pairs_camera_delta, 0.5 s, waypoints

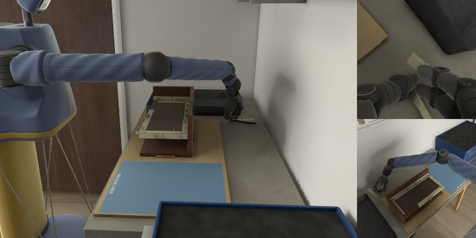R 297 -16 1821, 12 57 81, 71 -62 32, 0, tips 0 -9 177, 15 10 178, -15 10 178. Base. Camera 649, 0 -94 -34

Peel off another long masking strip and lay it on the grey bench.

grip=+27 thumb thumb_x=+0 thumb_y=-16 thumb_z=+0 index index_x=+0 index_y=+15 index_z=+0 middle middle_x=+0 middle_y=+15 middle_z=+0
